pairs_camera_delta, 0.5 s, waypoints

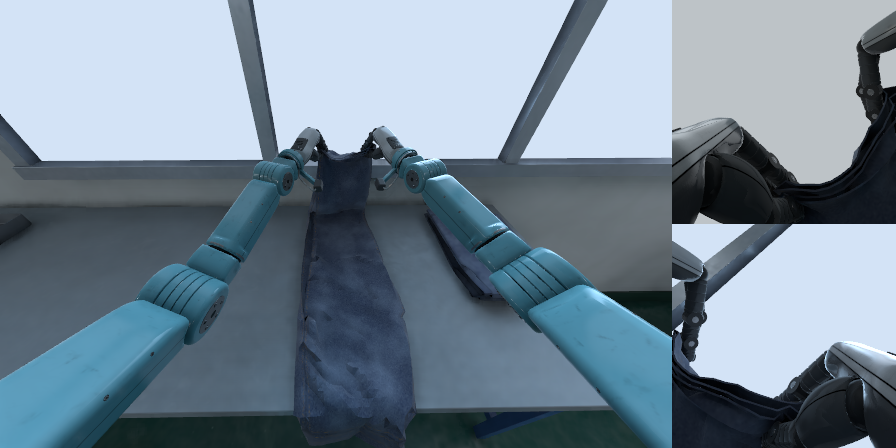R 88 -217 653, -38 -7 92, -18 -97 -14, 0, tips 12 36 126, 23 49 125, 5 51 126. L -39 -213 651, 33 -8 94, -16 98 14, 0, tips 13 -39 124, 22 -51 126, 3 -48 124. Base. Head 0 40. Camera 551, 0 -77 -64

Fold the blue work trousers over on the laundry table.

R: position x=+9 y=+53 z=-26 rotation rx=-0.5 ry=-0.3 rz=-1.0 thumb thumb_x=+4 thumb_y=+22 thumb_z=-7 index index_x=-3 index_y=-11 index_z=-5 middle middle_x=+0 middle_y=-6 middle_z=-3 | L: position x=+3 y=+52 z=-28 rotation rx=-0.5 ry=-0.8 rz=-0.6 thumb thumb_x=+5 thumb_y=-29 thumb_z=-13 index index_x=-3 index_y=+22 index_z=-10 middle middle_x=+2 middle_y=+7 middle_z=-4 | base forward=+0 left=+0 turn_left=+0.0
